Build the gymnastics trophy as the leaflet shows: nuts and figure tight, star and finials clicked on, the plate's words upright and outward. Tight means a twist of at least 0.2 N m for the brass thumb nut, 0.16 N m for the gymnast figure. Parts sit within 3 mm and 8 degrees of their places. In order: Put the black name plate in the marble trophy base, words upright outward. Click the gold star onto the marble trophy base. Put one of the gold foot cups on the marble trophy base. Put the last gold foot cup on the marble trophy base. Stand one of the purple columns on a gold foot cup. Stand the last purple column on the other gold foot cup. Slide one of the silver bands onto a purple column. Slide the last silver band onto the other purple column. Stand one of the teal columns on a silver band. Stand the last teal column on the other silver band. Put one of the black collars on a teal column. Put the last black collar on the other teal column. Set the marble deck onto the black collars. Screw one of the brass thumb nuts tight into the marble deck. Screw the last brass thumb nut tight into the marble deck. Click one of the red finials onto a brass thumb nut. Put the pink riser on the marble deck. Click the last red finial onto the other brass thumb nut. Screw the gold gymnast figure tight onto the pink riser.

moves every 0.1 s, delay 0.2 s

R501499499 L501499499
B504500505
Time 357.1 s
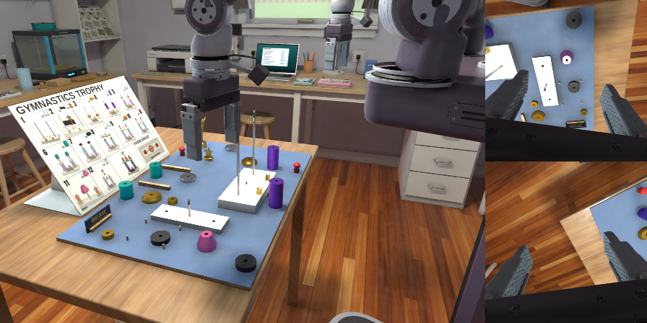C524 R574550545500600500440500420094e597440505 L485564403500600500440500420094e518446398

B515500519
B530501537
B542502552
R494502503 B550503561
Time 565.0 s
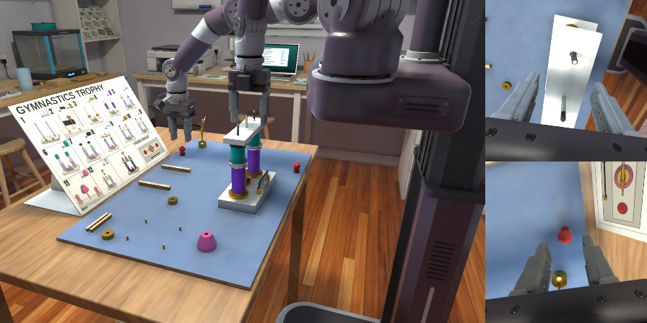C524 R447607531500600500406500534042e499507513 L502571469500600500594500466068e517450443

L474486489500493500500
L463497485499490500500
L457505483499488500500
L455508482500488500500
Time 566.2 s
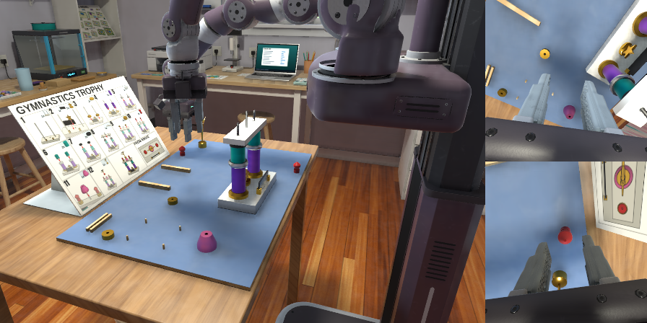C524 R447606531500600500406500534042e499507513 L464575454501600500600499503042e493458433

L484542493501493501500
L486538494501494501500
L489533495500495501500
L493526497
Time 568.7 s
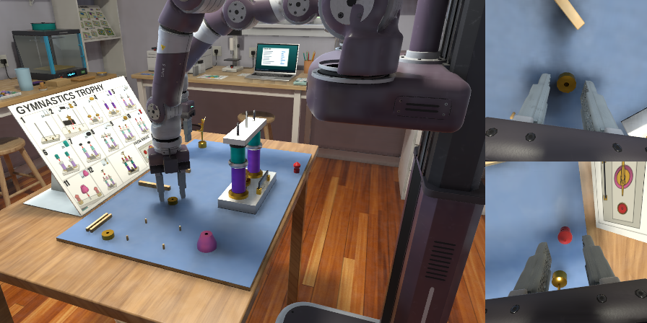C524 R447606531500600500406500534042e499507513 L453617450500600500594500534042e478496436

L501504499
L501504500
hold
L500501500
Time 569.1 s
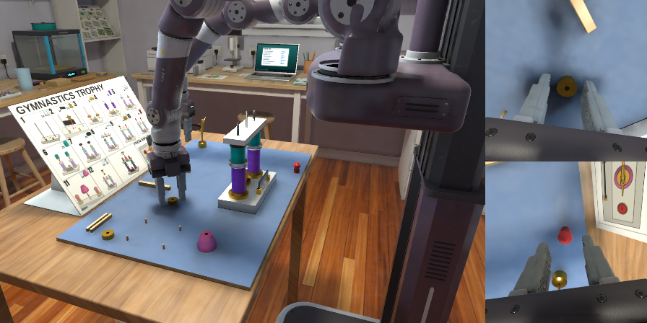C524 R447606531500600500406500534042e499507513 L453619450500600500590500544042e478498436

L501500499500500500460
L501500499500500500460
L501499499500500500460
hold
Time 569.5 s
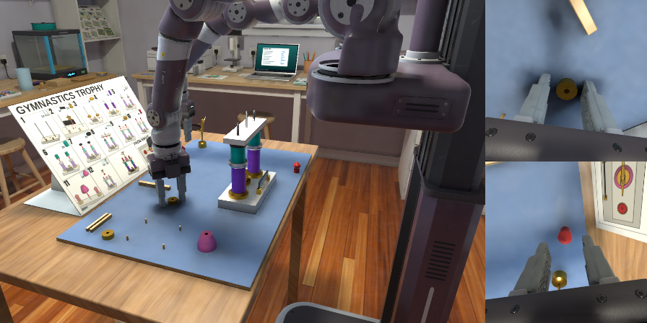C524 R447606531500600500406500534042e499507513 L453620451500600500590500544042e478499436

hold
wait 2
L501497500
L500495499
L500491499
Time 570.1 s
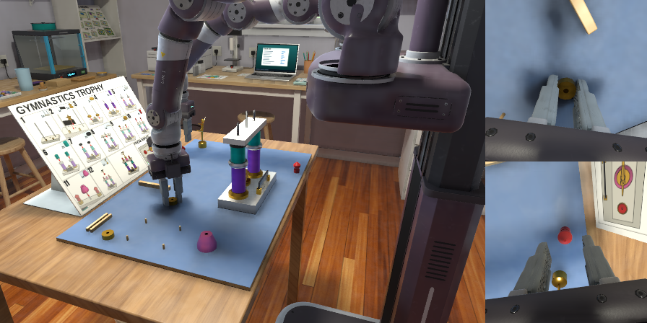C524 R447607531500600500406500534042e499507513 L453620451500600500590500544023e478499436

L501486499
L502480500
L505470499
L507462498
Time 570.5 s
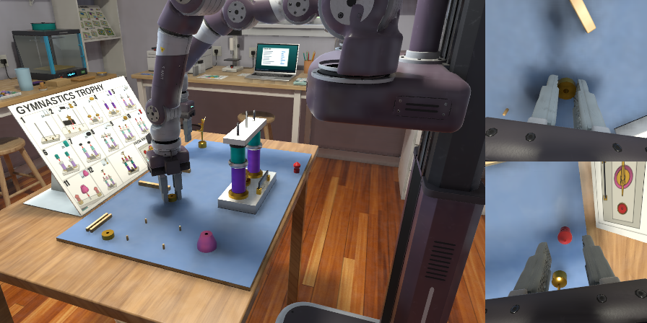C524 R447607531500600500406500534042e499507513 L452617450500600500590500544023e478495435

L509456497
L511453497
L515453498
L519455500
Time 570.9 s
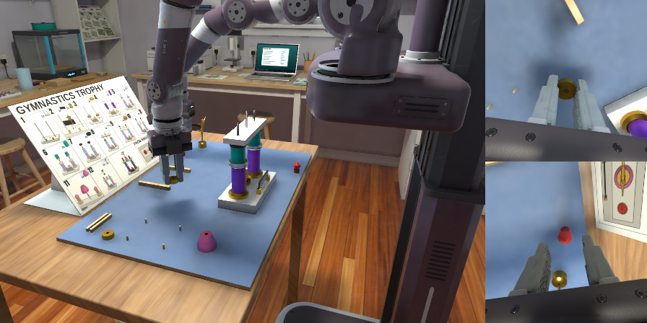C524 R447607531500600500406500534042e499507513 L455602450499600500590500544023e481481434

L523455501
L526454501
L528455501
L529458503
